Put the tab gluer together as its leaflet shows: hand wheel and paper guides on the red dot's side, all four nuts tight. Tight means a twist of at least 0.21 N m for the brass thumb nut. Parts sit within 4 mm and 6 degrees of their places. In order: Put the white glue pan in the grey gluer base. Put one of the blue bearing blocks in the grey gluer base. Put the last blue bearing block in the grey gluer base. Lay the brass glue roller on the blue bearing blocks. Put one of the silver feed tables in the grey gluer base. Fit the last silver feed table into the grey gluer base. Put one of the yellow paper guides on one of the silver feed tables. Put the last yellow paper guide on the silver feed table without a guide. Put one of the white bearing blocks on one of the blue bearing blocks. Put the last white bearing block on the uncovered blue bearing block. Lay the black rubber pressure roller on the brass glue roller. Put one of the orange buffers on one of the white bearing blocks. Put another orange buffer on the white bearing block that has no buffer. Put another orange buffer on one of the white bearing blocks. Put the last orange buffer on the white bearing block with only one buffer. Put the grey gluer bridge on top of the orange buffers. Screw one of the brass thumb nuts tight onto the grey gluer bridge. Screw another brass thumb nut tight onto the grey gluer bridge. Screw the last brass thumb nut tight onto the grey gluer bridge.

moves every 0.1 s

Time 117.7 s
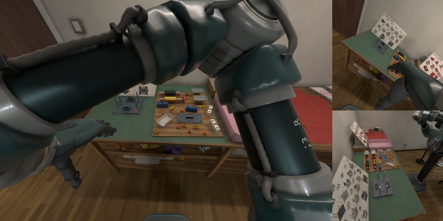C543 R452563282500600500501500600096t515488623i521606624m504606625r487607622l472604602e520506301 E500544

R500500499
R500497499
R500491499e500491500
R500482499e500482500
R499476498e500477500
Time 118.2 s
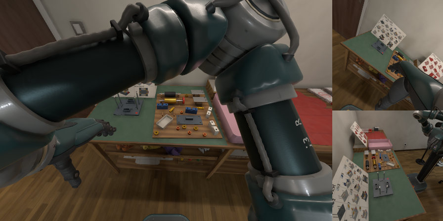C543 R452563283500600500501500600096t515488623i521606624m504606625r487607622l472604602e520506300 E500544

R499473498e501477499
R500476499e501478500
R500478500e501479501
R500482499e500480501
R500488499e499485501
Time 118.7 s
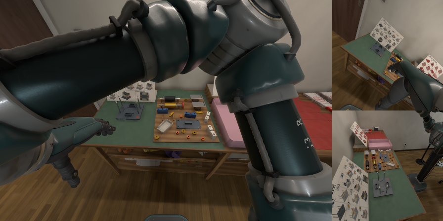C543 R452562283500600500501500600096t515488623i521606624m504606625r487607622l472604602e520506300 E500544

hold
hold
hold
hold
hold
B503502504
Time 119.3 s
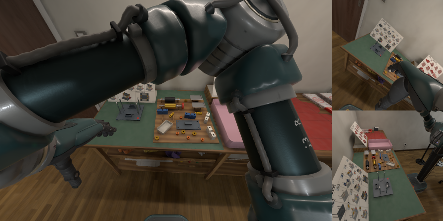C543 R452563283500600500501500600096t515488623i521606624m504606625r487607622l472604602e520506301 E500544

B511507515
B522514531
B533522547
R496502503 B541529560
B546533567
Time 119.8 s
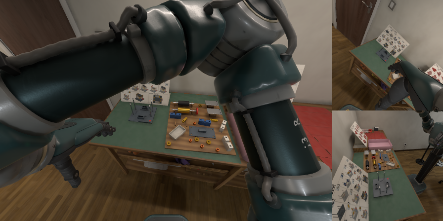C543 R451563283500600500501500600096t515488623i521606624m504606625r487607622l472604602e519506301 E500544

B547533569
B545532566
B540529560
B533523549
B523516535
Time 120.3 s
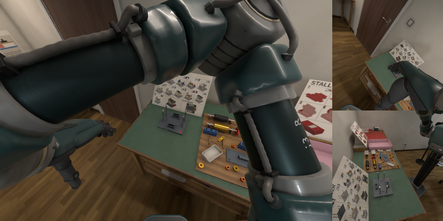C543 R452563282501600500501500600096t515488623i521606624m504606625r487607622l472604602e521506299 E500544

B512508518
hold
hold
hold
hold
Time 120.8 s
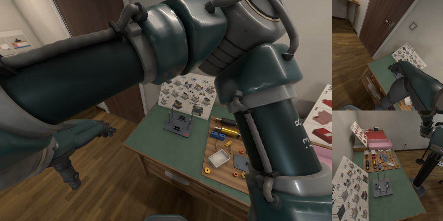C543 R452563282500600500501500600096t515488623i521606624m504606625r487607622l472604602e520506301 E500544

hold
hold
hold
hold
E497500
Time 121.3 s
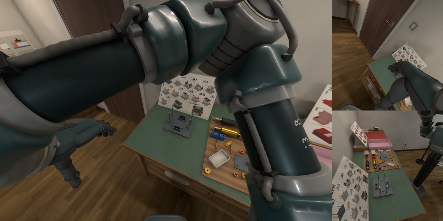C543 R452563282500600500501500600096t515488623i521606624m504606625r487607622l472604602e520506301 E500544

R500500499 E478502
E448506
E417509
E400511
E404510
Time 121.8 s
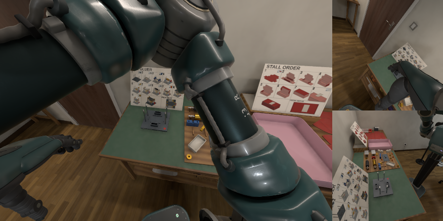C545 R437562265500600500468500595096t515488623i521606624m504606625r487607622l472604602e496506305 E481546

E429508
hold
hold
hold
hold
hold
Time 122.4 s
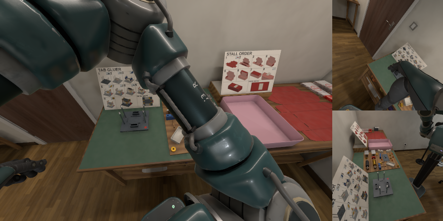C546 R432562254500600500450500587096t515488623i521606624m504606625r487607622l472604602e482505304 E470547

hold
R501499500
R502495508500499500500e513493505
R505489519500498500500e527485509
R509484530500497500500e543477512
R512481537500496500500e553476513
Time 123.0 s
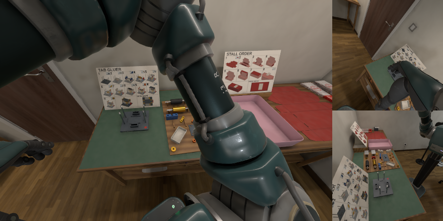C546 R434557263501600500447500585096t515488623i521606624m504606625r487607622l472604602e493500307 E470547

R516480542500496500500e555489520
R518482546501496500500
R521486549501496500500
R523490549500495500500
R527495546500495500500
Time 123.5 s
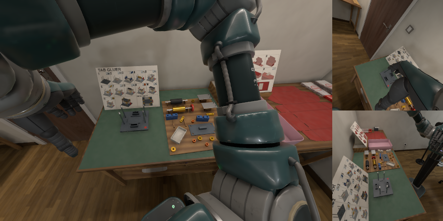C546 R444550286501600500441501581096t515488623i521606624m504606625r487607622l472604602e520502321 E470547

R529500544501496500500
R531506542501496500500e556528516
R533511540501495500500e558531512
R535516537501495500500e556539510
R536520535500496500500e554543506
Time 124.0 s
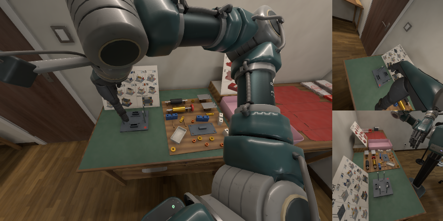C546 R461554309500600500434500575096t515488623i521606624m504606625r487607622l472604602e549519329 E470547

R536525531500496500500e555542498
R536529527501496500500e556539490
R536532524501495500500e555538483
R535534522500495500500e553535477
R534537519500496500500
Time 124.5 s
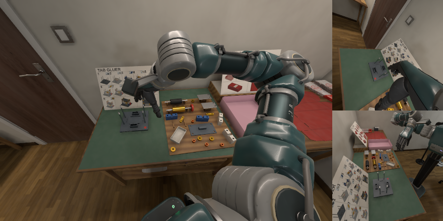C546 R480570323500600500428500569096t515488623i521606624m504606625r487607622l472604602e577539323 E470547

R533540517500496500500
R532542515500496500500
R531543513501496500500
R530544511501495499500
R528546509500495499500
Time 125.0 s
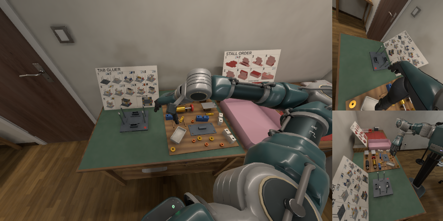C546 R499595332500600500422500562096t515488623i521606624m504606625r487607622l472604602e597552306 E470547

R525548508500496500500
R523549507501496500500
R520549506501496500500
R516549504500496500500
R511545502500496500500
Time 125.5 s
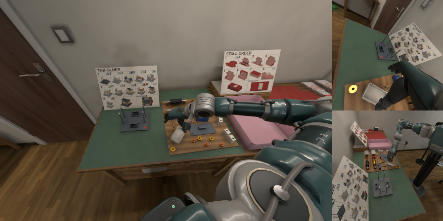C546 R510622335500600500417500556096t515488623i521606624m504606625r487607622l472604602e604554295 E470547

R508539501500496500500
R504531500
R501523499
R499512499
hold
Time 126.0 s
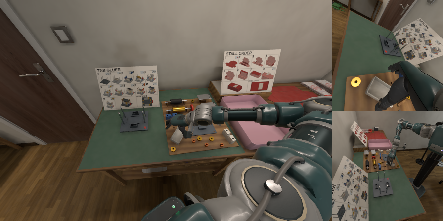C546 R511634336500600500415500553096t515488623i521606624m504606625r487607622l472604602e603555297 E470547

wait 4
R499499498
hold
R499499498
hold
hold
hold
Ri501500500r500492501l500499501
Ri502500500m501500500r500462496l502480507
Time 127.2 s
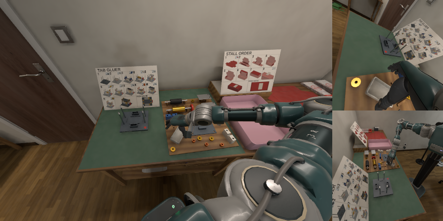C546 R511634336500600500416500554096t515488623i522605624m504606625r487600622l472603603e603555297 E470547

Rm502500500r502438471l505448498
Ri502500500r502448450l507439471
Rr503476452l505461452
Rl502488465
Rl500501484
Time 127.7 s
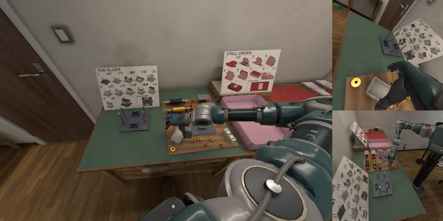C546 R511634336500600500416500554096t515488623i524605624m506606625r490540568l479538565e603555297 E470547

hold
R499501497t500505501i500491501m500494500l500501497
R499503494t500511501i500486501m500489500
R499505492t500511501i500488500m500488500
R499506491t500506500i500496500m500495500
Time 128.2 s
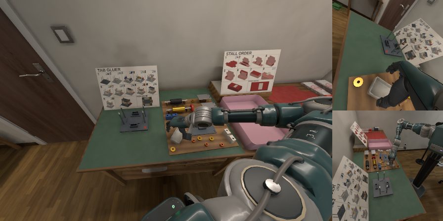C546 R511635334500600500416500554079t515499624i524591625m506595625r490540566l478539560e603555297 E470547

R499507491t500505500i500498500m500495500
R500507491t500504500i500497500m500498500
R500508493t500512501i499493500m500494500r500501498l501500498
R499512496500500501500t500502500i500499500m500499500r500501500l501500500
R499515498i500502500m501499500
